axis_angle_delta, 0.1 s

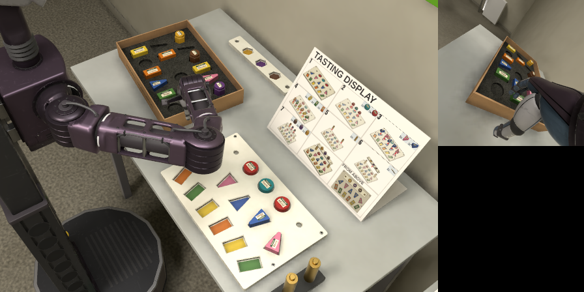R 419 -64 97, 1 0 -100, 35 94 0, 64, tips 13 1 104, 20 78 105, 6 77 105, -8 34 55, -18 33 50. Base. Camera -32 -921 1119, 35 52 -78, 83 -55 0

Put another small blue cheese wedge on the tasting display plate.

position: 0.1 5.5 -0.1; rotation: -0.01 0.01 1.00 4.0; gripper: 6.4; thumb: 0.0 0.0 0.0; index: 0.0 0.0 0.0; little: 0.0 0.0 0.0
base: 0.0 0.0 0.0
